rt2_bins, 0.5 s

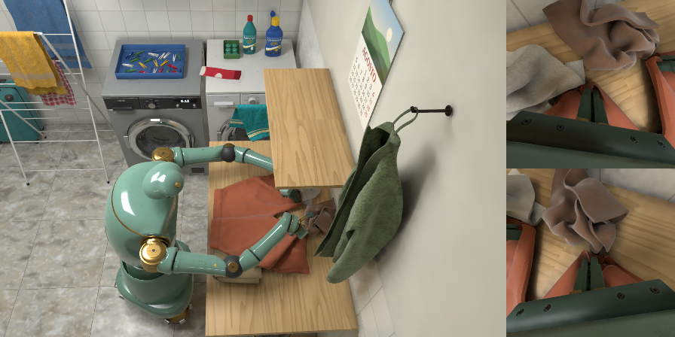R 763 -71 881, 41 29 -86, 57 -82 0, 3. L 764 87 882, 40 -29 -87, -58 -81 0, 2. Base. Camera 436 -893 2450, 6 60 -80, 100 -6 3

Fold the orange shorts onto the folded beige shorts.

0 127 138 129 126 129 135 200 126 118 129 128 128 122 199 128 128 128
